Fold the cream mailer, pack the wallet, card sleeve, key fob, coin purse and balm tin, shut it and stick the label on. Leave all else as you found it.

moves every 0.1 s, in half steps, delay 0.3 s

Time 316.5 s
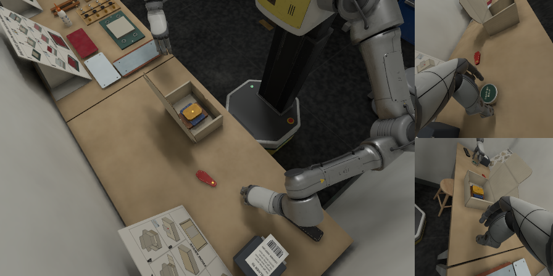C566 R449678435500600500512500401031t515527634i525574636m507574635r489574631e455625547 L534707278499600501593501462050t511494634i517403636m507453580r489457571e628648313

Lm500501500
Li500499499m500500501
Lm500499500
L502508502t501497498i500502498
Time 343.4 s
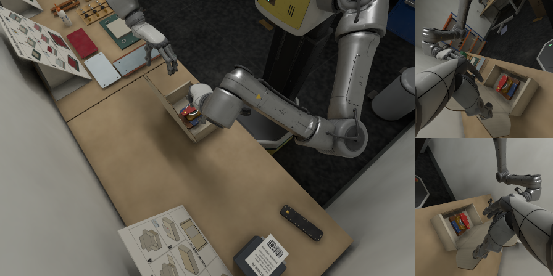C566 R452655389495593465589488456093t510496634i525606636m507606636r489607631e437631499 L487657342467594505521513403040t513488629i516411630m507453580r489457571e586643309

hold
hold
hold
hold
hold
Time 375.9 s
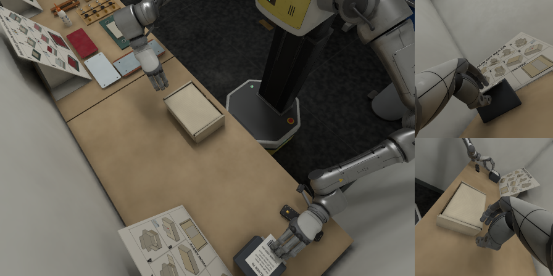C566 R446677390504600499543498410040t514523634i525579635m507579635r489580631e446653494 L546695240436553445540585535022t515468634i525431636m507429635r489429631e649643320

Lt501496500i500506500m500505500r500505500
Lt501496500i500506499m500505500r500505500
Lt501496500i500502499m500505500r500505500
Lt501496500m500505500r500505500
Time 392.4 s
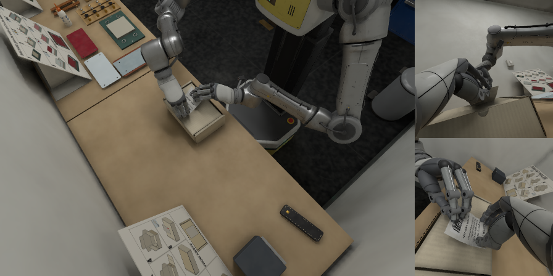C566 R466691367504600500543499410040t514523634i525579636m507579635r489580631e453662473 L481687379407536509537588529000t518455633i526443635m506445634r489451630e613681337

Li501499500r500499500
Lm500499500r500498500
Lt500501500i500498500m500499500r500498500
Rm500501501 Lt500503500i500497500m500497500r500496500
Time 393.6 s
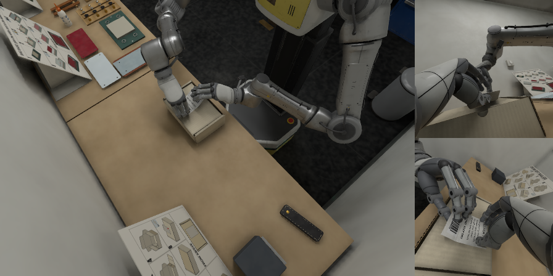C566 R466691367504600500543498410040t514523634i525579636m506579636r489580631e453662473 L481686379407536509537588529018t515468634i526434636m506435635r488435631e613681337

L547490514t500498500
R502502502t500497500 L564482509t501496500m501499500
R504494506 L565468483
R509486514 L558458453
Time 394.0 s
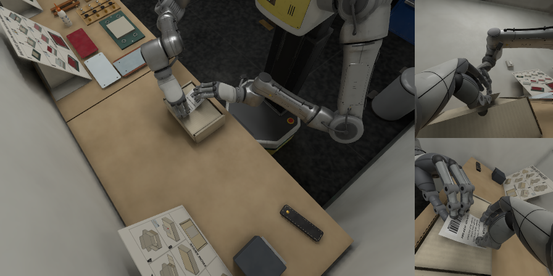C566 R466691367504600500543498410040t514523634i525579636m506579635r489580631e453662473 L486686381407536509537588529018t515469634i525434635m506434635r488433631e617681337

R529486529t500500499 L553456433t500499500
R548494540t500502500 L552460427
R542508532m500499500 L548466422
R523516517 L544470416
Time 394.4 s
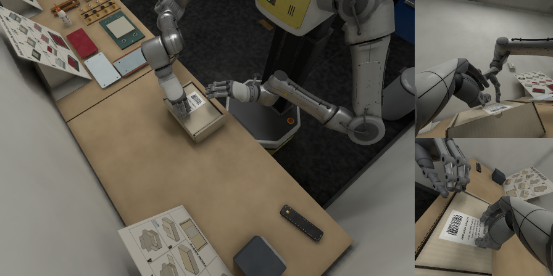C566 R467689368504600500543498410043t514520634i525579636m506580636r489580631e453662474 L497680375407536509537588529016t516466634i525434635m507434635r488433631e627675333

R508516504 L540474412
R502504502 L538476414
R502494502m500501500 L531480431
R506484506e502502498 L524486451
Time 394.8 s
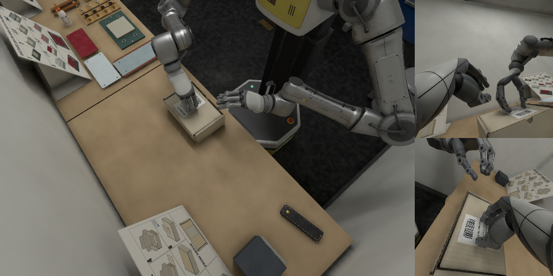C566 R474691373504600500543498410041t514522634i525579636m506579635r489580631e455665479 L508672356407536509537588529015t516465634i525434635m507434635r488433631e642656323

R525484521 L513490477
R544492536 L504496494
R538508532
R519518517 L500498504500500500500
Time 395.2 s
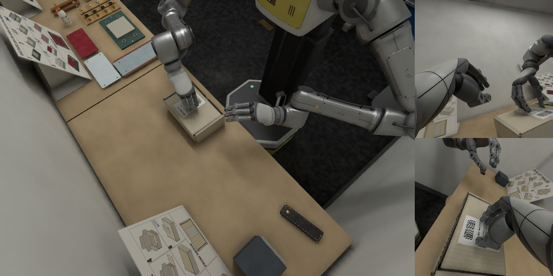C566 R475689374504600500543498410041t514522634i525579636m506579635r489580631e455665479 L513670345407536509538588529015t516465634i525434635m507434635r488433631e648648321

R504516506
R500504502
R500484502
R500462504
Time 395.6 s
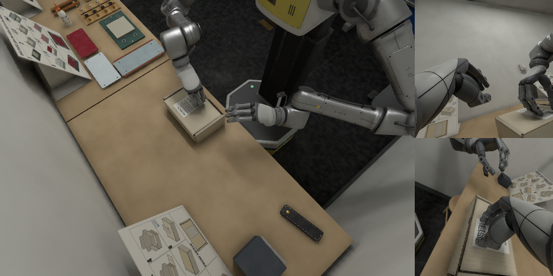C566 R481691379504600500543498410041t514522634i525579636m506579635r489580631e457669483 L513669345407536509537588529015t516465634i525434635m507434635r488433631e649647321

R491436516
R480424531
R471430551
R467444564
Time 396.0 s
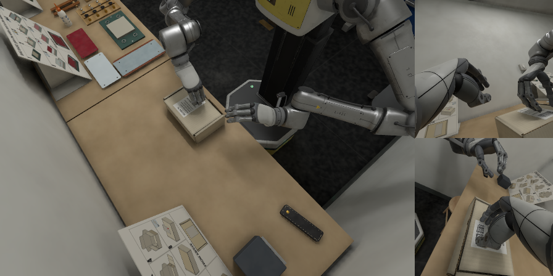C566 R481685380504600500543498410041t514522634i525579636m506579635r489580631e455665483 L513669344407536509537588529015t516465634i525434635m507434635r488433631e649647321

R460462574
R458474580e490476576
R458480584e496478582
R460484582e500476582
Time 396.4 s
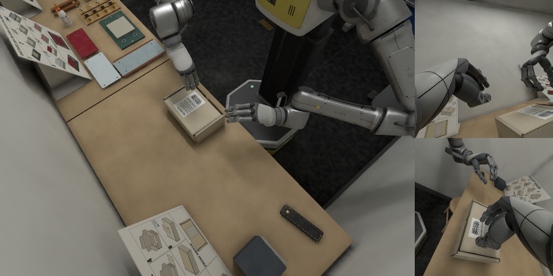C566 R474673391504600499543498410041t514522634i525579636m506579635r489580631e449658493 L513669345407536509537588529015t516465634i525434635m507434635r488433631e649647321

R467488568e501476568
R475492551e502482548
R487496527
hold
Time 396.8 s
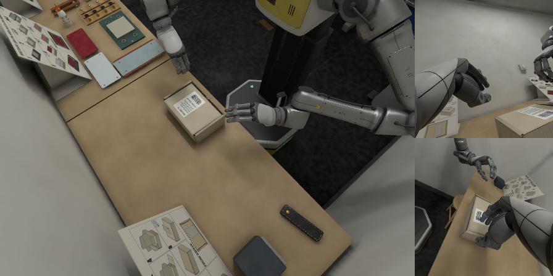C566 R466670405504600499542498409041t514522634i525579636m506579635r489580631e449655506 L513669345407536509537588529015t516465634i525434635m507434635r488433631e649647321

hold
R502498502
R500496506t500499500i500501500m500501500r500501500 L504496500t500501500i500498500m500499500r500498500
R489490517t499495500i500505500m500504500r500505500 L511488489t499505500i500495500m500495500r500495500
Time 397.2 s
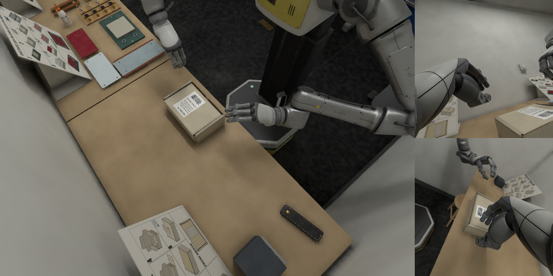C566 R464669410504600500543498410041t514522634i525579636m506579635r489580631e449652512 L513669345407536509537588529015t516465634i525434635m507434635r488433631e649647321

R478484531t499492500i500508500m500508500r500508500 L519480477t499508500i500492500m500492500r500492500
R472480541t498490500i500510500m500510500r500510500 L523476471t498510500i500490500m500490500r500490500
R472478543t498490500i500510500m500510500r500510500 L525474471t498510500i500489500m500490500r500489500
R472478543t498490500i500510500m500510500r500510500 L526474469t498511499i500489500m500489500r500489500
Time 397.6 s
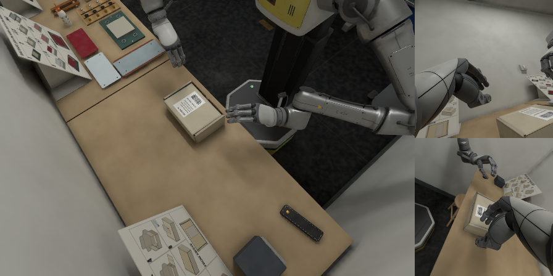C566 R462668412504600500543498410047t513519634i525583636m506582635r489583631e449651514 L515668343407536509537588529022t515468635i525430635m507430635r488430631e650646321

R474480539t498489499i500510500m500511500r500510500 L523478471t498511499i500490500m500489500r500490500
R485488523i500508500r500508500 L515486481t498511500i500490500m499489500r500490500
R494494510r500504500 Lt498510500i500490500m499490500r500490500
L502498500t498510500i500489500m500490500r500489500
